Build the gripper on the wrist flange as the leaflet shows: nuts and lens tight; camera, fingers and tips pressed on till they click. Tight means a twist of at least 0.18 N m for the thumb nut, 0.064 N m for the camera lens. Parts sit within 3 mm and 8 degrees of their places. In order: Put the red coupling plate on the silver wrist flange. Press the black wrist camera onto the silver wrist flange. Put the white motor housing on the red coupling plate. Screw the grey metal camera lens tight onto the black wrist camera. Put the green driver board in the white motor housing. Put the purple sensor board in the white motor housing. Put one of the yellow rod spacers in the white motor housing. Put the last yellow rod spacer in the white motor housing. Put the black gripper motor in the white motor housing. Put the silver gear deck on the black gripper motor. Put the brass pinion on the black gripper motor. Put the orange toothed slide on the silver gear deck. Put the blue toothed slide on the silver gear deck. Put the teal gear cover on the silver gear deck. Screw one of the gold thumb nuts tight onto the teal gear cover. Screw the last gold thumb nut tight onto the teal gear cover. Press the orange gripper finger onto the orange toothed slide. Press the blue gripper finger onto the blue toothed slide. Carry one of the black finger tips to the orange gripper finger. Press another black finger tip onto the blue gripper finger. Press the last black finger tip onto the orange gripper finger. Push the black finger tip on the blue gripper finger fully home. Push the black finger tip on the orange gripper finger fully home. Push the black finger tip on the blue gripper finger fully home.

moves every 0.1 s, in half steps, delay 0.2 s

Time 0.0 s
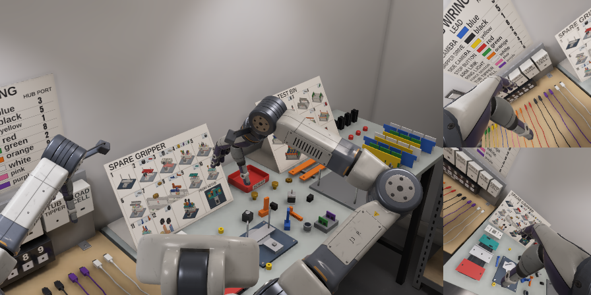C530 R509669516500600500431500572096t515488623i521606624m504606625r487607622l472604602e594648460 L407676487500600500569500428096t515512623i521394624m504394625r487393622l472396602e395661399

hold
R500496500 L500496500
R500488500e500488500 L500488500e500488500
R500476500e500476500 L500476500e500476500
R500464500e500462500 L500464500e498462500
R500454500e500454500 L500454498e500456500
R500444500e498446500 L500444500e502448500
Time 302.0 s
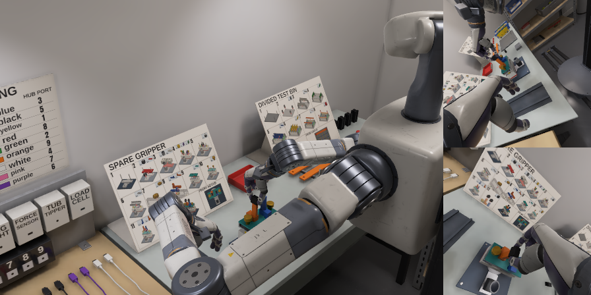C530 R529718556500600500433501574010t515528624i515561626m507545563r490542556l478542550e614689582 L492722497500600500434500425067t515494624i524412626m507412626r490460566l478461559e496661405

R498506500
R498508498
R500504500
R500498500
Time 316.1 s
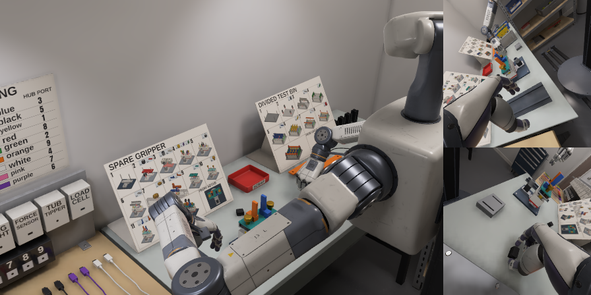C530 R584758615500600500435500424018t515524624i515571625m506543574r490540566l479539559e660674599 L492722497500600500434500425067t515494624i524412626m507412626r490460566l478461559e496661405

Rt500504500i500496500
Rt500504500i500496500
Rt500502500i500496500
Rt501512497i502489497m500500499r500500499l500500499
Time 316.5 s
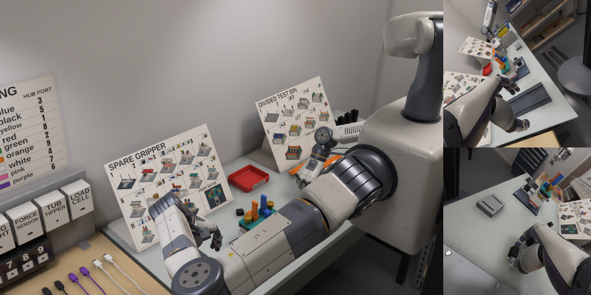C530 R584758615500600500435500424012t515528625i515567625m506543574r490540566l479539559e660674599 L492722497500600500434500425067t515494624i524412626m507412626r490460566l478461559e496661405

Rt502524491i504477491m500500497r500500497l501500498
Rt504534485i506468485l501500497
R502494500m500500497r500500497
R500480500t504533485i506468485m500500497r500500497l501500497
R494462494500504502500m500500497e518476509
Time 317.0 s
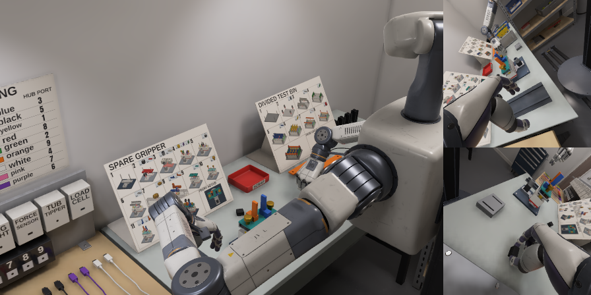C530 R584758615500600500435500424008t515531624i516564625m506543572r490540564l479539558e660674599 L492722497500600500434500425067t515494624i524412626m507412626r490460566l478461559e496661405

R483448481500516502500m500500497r500500497l500500498
R467442461500534500500m500500497r500500497l500500498
R446436442500556498500
R436438430500566500500m500500497r499501497l500501498
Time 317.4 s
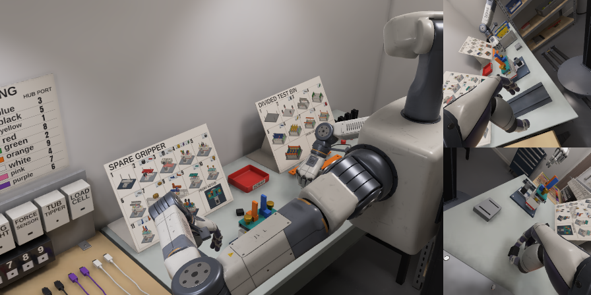C530 R583753614500600500432500426007t515532624i515564625m506544568r491540561l479539555e663671601 L492722497500600500434500425067t515494624i524412626m507412626r490460566l478461559e496661405

R436442428500566500500
R440448432500562502500
R442450436498560500500m500501498r500501499l500501499
R442450436498558502500
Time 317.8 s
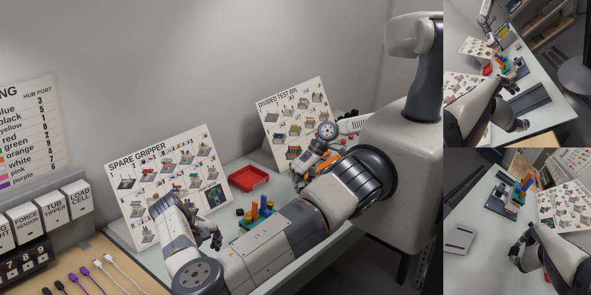C530 R573741602501600501410501457007t515532624i515564625m506544565r490541557l479540552e668665602 L492722497500600500434500425067t515494624i524412626m507412626r490460566l478461559e496661405

R440448436498560500500
R436446430500566500500r500501499l500501499
R428440426500572500500
R425434422502578502500
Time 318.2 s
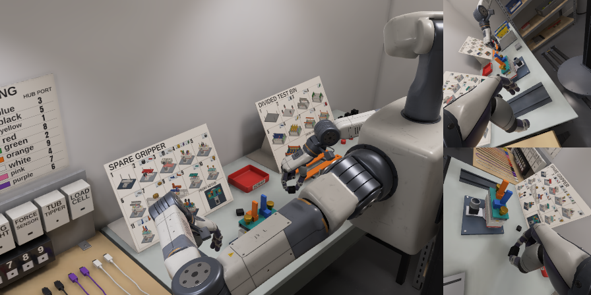C530 R562731590500600500400500493008t515532624i515564625m506545563r490542557l478541551e665666602 L492722497500600500434500425067t515494624i524412626m507412626r490460566l478461559e496661405

R423432419502580500500
R427438422500576500500
R434450430500568500500
R450472446500552498500
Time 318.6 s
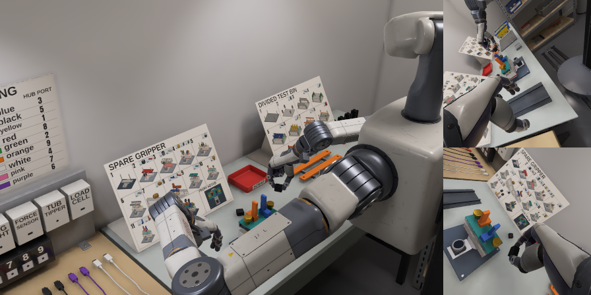C530 R548720575500600499409500541008t515532624i515564625m506545563r490542556l478542551e647677599 L492722497500600500434500425067t515494624i524412626m507412626r490460566l478461559e496661405

R467494463502536498500
R485506481502518498500
R494510492
R500506500
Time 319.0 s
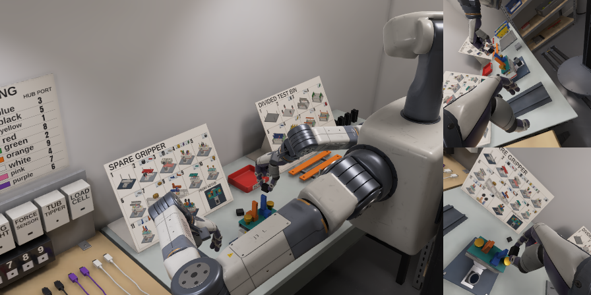C530 R538713565499600499429500570008t515532624i515564625m506545563r490542556l478542551e625684592 L492722497500600500434500425067t515494624i524412626m507412626r490460566l478461559e496661405

hold
hold
hold
hold
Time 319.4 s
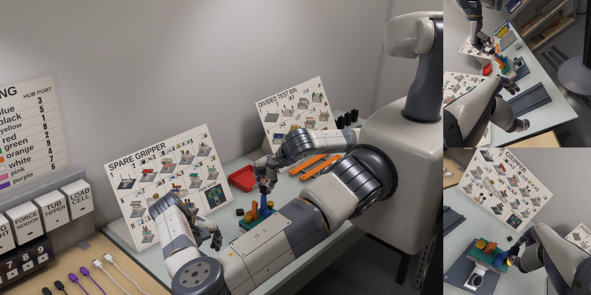C530 R537714564499600500431500572008t515532624i515564625m506545563r490542556l478542551e623685590 L492722497500600500434500425067t515494624i524412626m507412626r490460566l478461559e496661405

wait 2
R498502500500496500500
R498506498500494500500
R498510496500492498500
R498510496500494498500
R500510498500496500500
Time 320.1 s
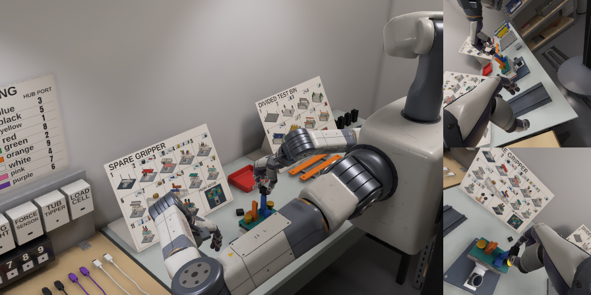C530 R537715563499600500429500571008t515531624i515564625m506545563r490542556l478542551e623685591 L492722497500600500434500425067t515494624i524412626m507412626r490460566l478461559e496661405

R500510500
hold
hold
hold
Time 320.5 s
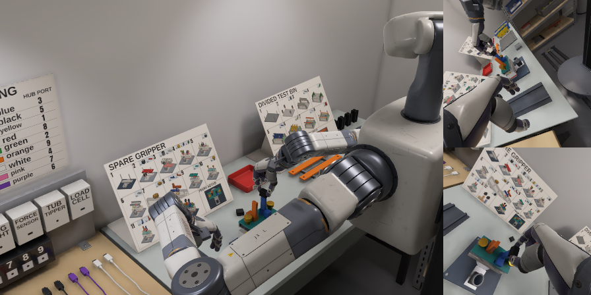C530 R537717563500600500428500569008t515531624i515564625m506545563r490542556l478542551e624685590 L492722497500600500434500425067t515494624i524412626m507412626r490460566l478461559e496661405

R500504500
R500508500
R500512500
R500512500
R502512500
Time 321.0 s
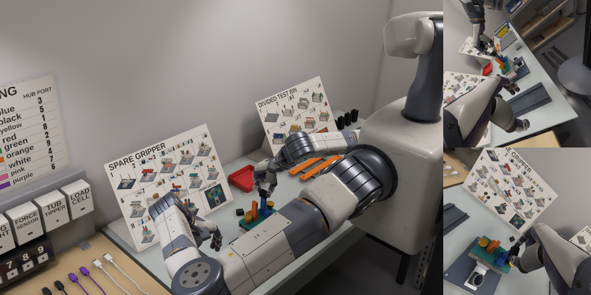C530 R537717563500600500428500569008t515531624i515564625m506545563r490542556l478542551e624685590 L492722497500600500434500425067t515494624i524412626m507412626r490460566l478461559e496661405

R502510502
hold
hold
Rt502525490i505475490r500501500
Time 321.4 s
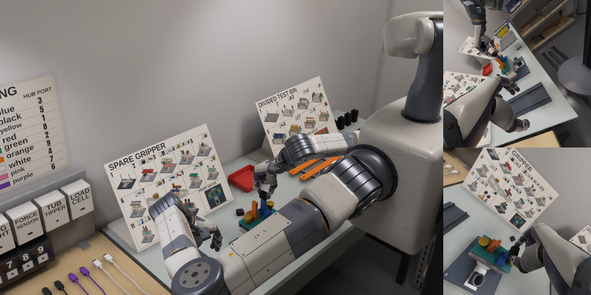C530 R537719563500600500428500569008t515531624i515564625m506545563r490542556l478542551e625686590 L492722497500600500434500425067t515494624i524412626m507412626r490460566l478461559e496661405

Rt500509498i501491498r500501500
Rt500499500i499501500r500499500
Rt500497500i496503500r500499500
Rt500495500i498505500
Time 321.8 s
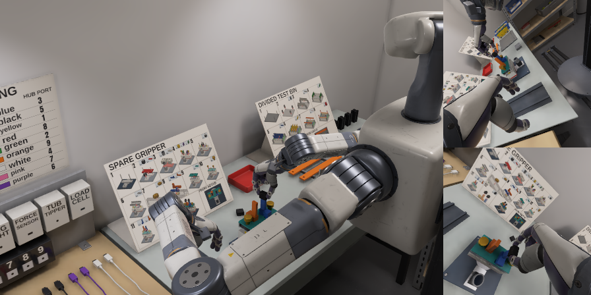C530 R537719563500600500428500569010t515530624i518565626m506545563r490543556l478542551e625686590 L492722497500600500434500425067t515494624i524412626m507412626r490460566l478461559e496661405

Rt500489500i499510500m500499505r500499504l500499503
Ri499508500m500500506
Rt500494500i500503500m500500506r500499507l501498506
Rt500499500m500500506l501499503
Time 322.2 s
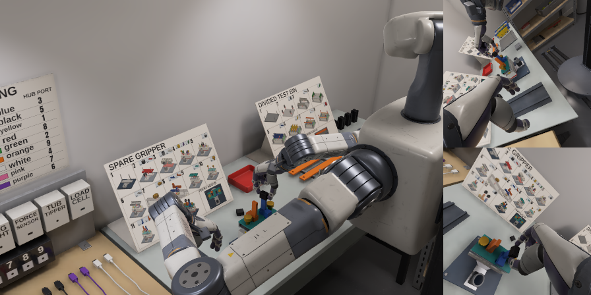C530 R537719563500600500428500569021t515523624i515573626m506544565r490541558l478541552e625686590 L492722497500600500434500425067t515494624i524412626m507412626r490460566l478461559e496661405

Rm500499505r500499504l500500502
Rr500500502l500500502
Rm500500502r500500502
R500498500r500500502
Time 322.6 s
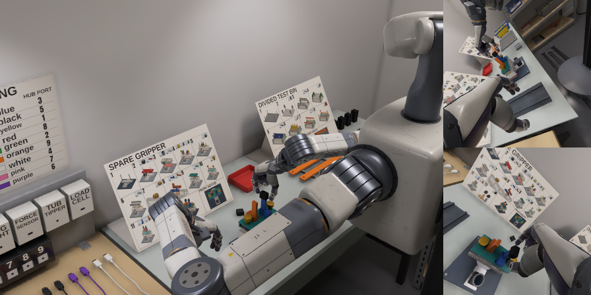C530 R537719563500600500428500569024t515520624i515574626m506543573r490540564l478540556e625686590 L492722497500600500434500425067t515494624i524412626m507412626r490460566l478461559e496661405

R500486500l500500502
R500474500
R496464504
R490466508
R477474519500502500500
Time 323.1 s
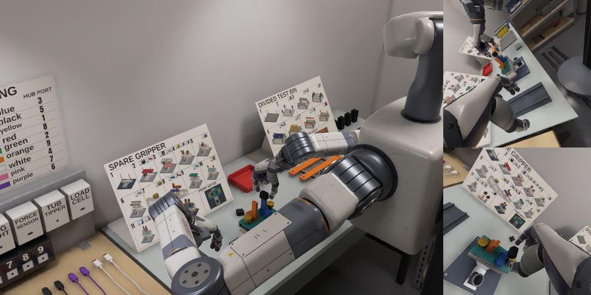C530 R537717563500600500428500569024t515520624i515574626m506544574r490540566l478539559e625685590 L492722497500600500434500425067t515494624i524412626m507412626r490460566l478461559e496661405

R471490527
R475504523
R485512516
R496514506e500498502
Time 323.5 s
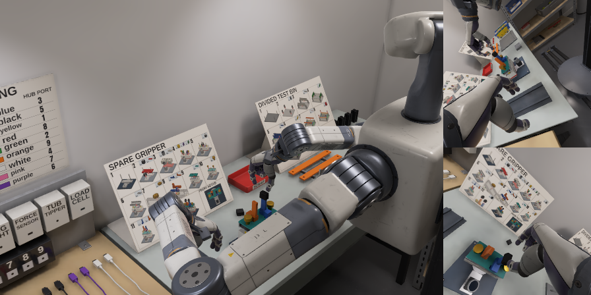C530 R534712566500600500428500570024t515520624i515574626m506544574r490540566l478540559e622683591 L492722497500600500434500425067t515494624i524412626m507412626r490460566l478461559e496661405

R500516502
R500516500
R500518500
R502520500
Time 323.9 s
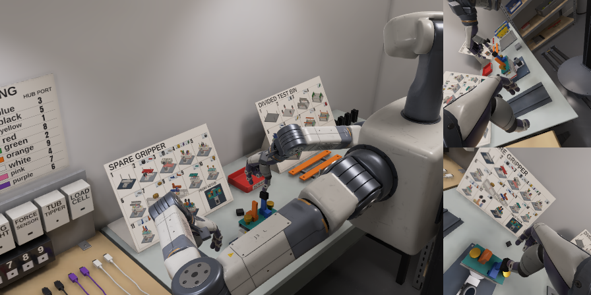C530 R532714568500600500428500570024t515520624i515574626m506544574r490540566l478540559e621683591 L492722497500600500434500425067t515494624i524412626m507412626r490460566l478461559e496661405

R502524500500502498500
R502528502
R500530502
hold
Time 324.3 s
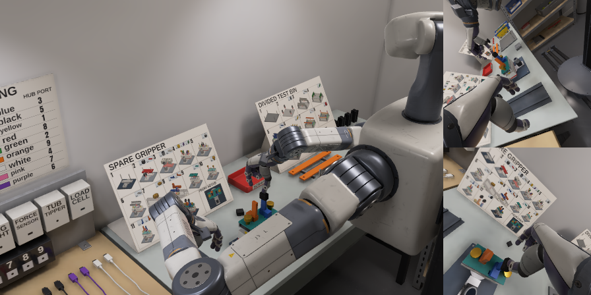C530 R532716568500600500428500570024t515520624i515574626m506544574r490540566l478540559e622683591 L492722497500600500434500425067t515494624i524412626m507412626r490460566l478461559e496661405

R502524500
hold
hold
Rt501499501 Lt500501500i499499500m500501500
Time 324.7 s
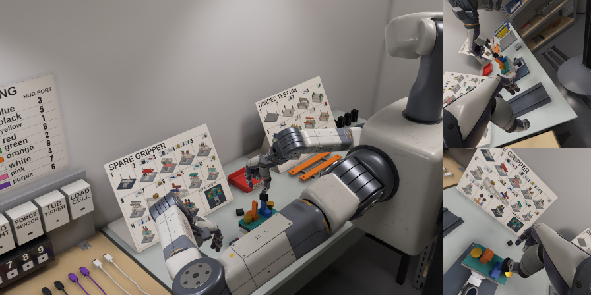C530 R531716568500600499429501570024t514520624i515574626m506544574r490540566l478540559e622684591 L492722497500600500434500425067t515494624i524412626m507412626r490460566l478461559e496661405

Lt500504501i498495501m499513496
Lt500511500i495488500m498535480
Lt500515499i494485498m499540462
Rt502499502 Lt500513498i493488497m501529458
Li496494498
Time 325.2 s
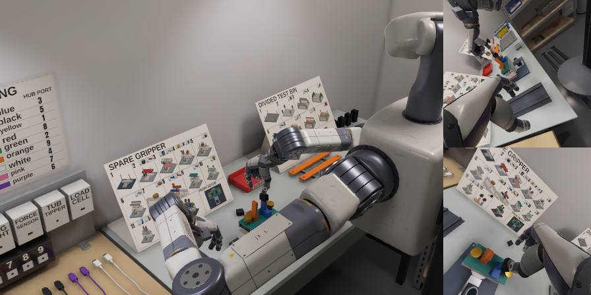C530 R531716568500600499429501570024t514520624i515574626m506544574r490540566l478540559e622684591 L492722497500600500434500425067t515499625i522406626m505428620r490460566l478461559e496661405

Lt500503499
Lm500501494
Lm500500496
hold
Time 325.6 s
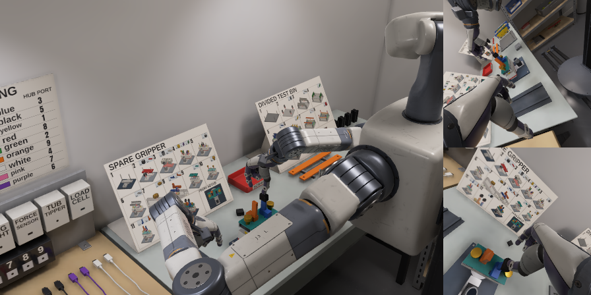C530 R531716568500600499429501570024t515520625i515574626m506544574r490540566l478540559e622684591 L492722497500600500434500425071t515511623i515395624m506456579r490460566l478461559e496661405

Rt502498500 L498502506t500490502i499510502
R502518500 L505500524504504504500t500483502i499518502
R502508500 L512500550512510508500t500484501i500517501
R502492500 L525498589520518515500t500489500i500512500
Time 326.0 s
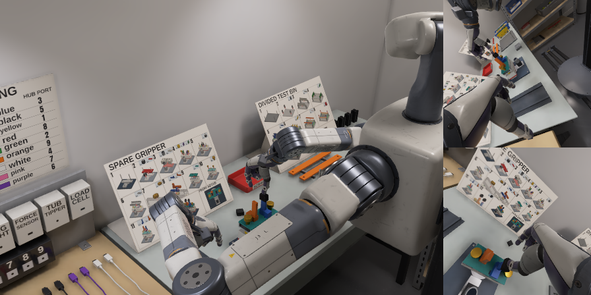C530 R531716568500600499429501570024t515520625i515574626m506544574r490540566l478540559e621684591 L492722497500600500434500425069t515510623i515396624m506456575r490460566l478461559e496661405

R504476502502498502500t502498500 L536498619527522521500t500490500i500511500
R512460506502492502500t501499500 L544496637531526525500t500487500i500512500
R528460513502482502500t499501500 L546494640533528525500t500497500i500502500
R559480528500462500500e587468543 L545494642533528525500t501493499i501505499m500500498r500500499l501499499
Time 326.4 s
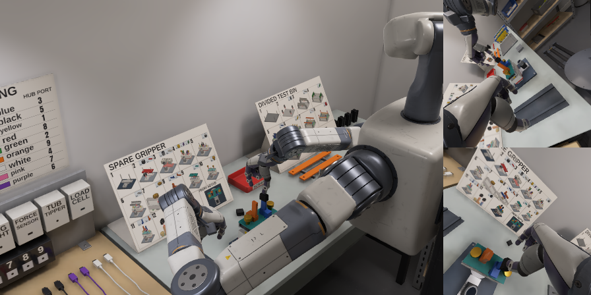C530 R532715568501600499429501570025t516519625i515574626m506544574r490540566l478540559e621683591 L496722512492599512427502432041t515493625i515416625m506456575r490460566l478461559e495669413

R591504543500442500500e642460553 L545498642533528525500t500498500i500503500m500500499r500500501l501500500
R614520554500430500500e681448548 L545502642533528525500t500497500
R626526556498422500500 L546508640533528525500t500501500i500500501m500500501r500500501l500500501
R626526556498420500500 L542522631533526521500t500494499i500506499m500500499r500500499l500500499
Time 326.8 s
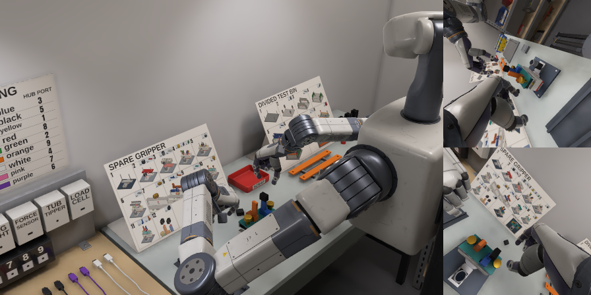C530 R541710573500600500415500553024t516520625i515574626m506544574r490540566l478540559e635678598 L504720539481592535415503447029t515484624i515424625m506456573r490460565l479461559e495681432

R622524556498422500500 L536542621533524517500t500497500i500501500m500500501r500500499l500500501
R614524554498426500500e628412494 L529564607530522511500t500495499i500506499m500500499l500500499
R606522551498432500500e596422489 L523580591526518509500t500501500i500498500m500500501l500500501
R602522551498434500500e577442484 L521592581524516507500t500501500i500498500
